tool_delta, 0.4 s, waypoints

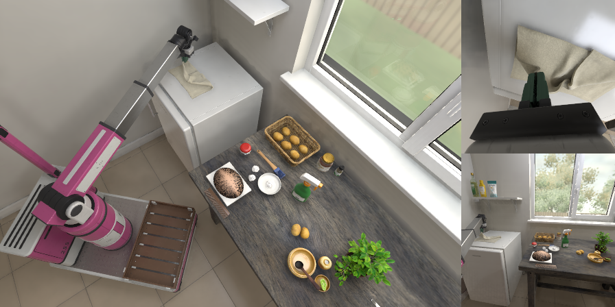R -282 1100 1311, -13 99 6, 89 14 -43, 3. Camera 1200, 0 87 50, 100 0 0

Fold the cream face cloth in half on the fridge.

R492481501483501480501
